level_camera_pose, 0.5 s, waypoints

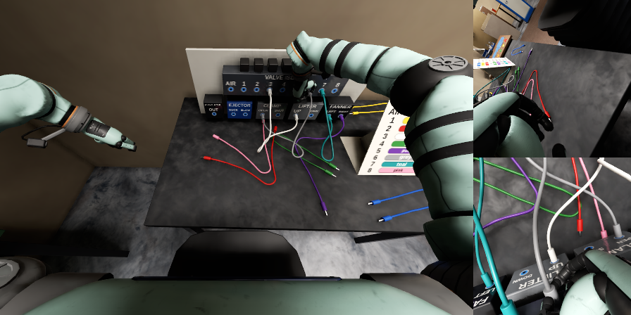R 285 375 535, 81 46 37, -47 88 -5, 2, tips 14 29 90, 15 49 91, 6 38 53. L -332 386 281, -5 98 21, -98 -8 17, 11, tips 14 -23 90, 14 -56 91, 5 -36 62. Base. Head 0 52. Camera 548, 0 84 54, 100 0 0
R571594384581546537453588495002t500500500i500500500m500500500 L417597320495598521402492517011t500500500i500500500m500500500 B500500500 E500500

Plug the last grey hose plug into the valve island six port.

R571593383581546537453588495005t500498500i500501500 L426600327491597524400491498014t500503500i500498500
